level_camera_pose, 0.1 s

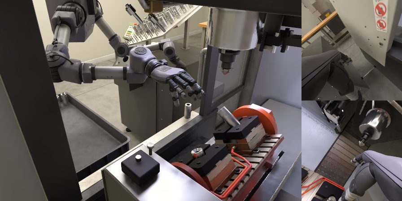R 113 351 613, 46 78 -43, 50 -62 -60, 96, tips 15 -12 123, 26 106 124, 5 106 125, -16 106 122, -40 102 103. L 193 638 1422, -7 99 -12, -81 -13 -57, 96, tips 15 12 123, 26 -105 124, 5 -106 125, -16 -106 122, -40 -102 103. Base. Camera 751, 0 50 86, 100 1 0
R528588403546578457550438440096t500500500i500500500m500500500r500500500l500500500 L548659605493599488419487443096t500500500i500500500m500500500r500500500l500500500 B500500500

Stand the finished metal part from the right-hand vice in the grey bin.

R528601399540583460556444439096
